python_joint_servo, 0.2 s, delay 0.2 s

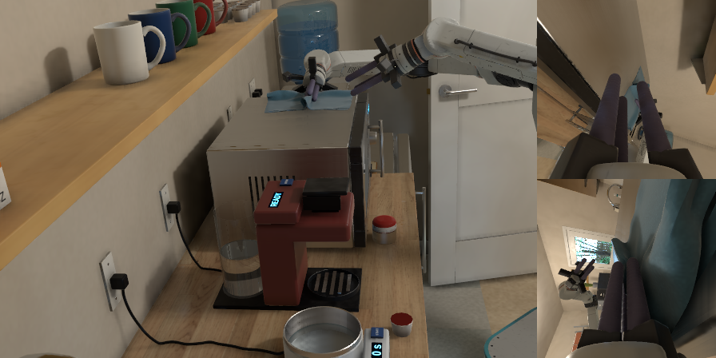R joints 142 95 46 83 140 68 -64, 629 -548 307, 70 70 -17, 55 -67 -49, 9. L joints 103 7 100 80 61 53 105, 686 -283 392, 51 -72 -47, 27 -38 88, 30. Torso joints 779. Camera 1713 889 793, -49 -78 -38, -82 56 -10
right.servo_j([2.486, 1.666, 0.798, 1.457, 2.441, 1.183, -1.111])
right.gripper.move(0.009)
left.servo_j([1.790, 0.120, 1.745, 1.395, 1.057, 0.932, 1.826])
left.gripper.move(0.030)
torso.move(0.779)

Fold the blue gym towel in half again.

right.servo_j([2.491, 1.664, 0.824, 1.450, 2.433, 1.199, -0.936])
right.gripper.move(0.004)
left.servo_j([1.791, 0.121, 1.745, 1.397, 1.057, 0.932, 1.827])
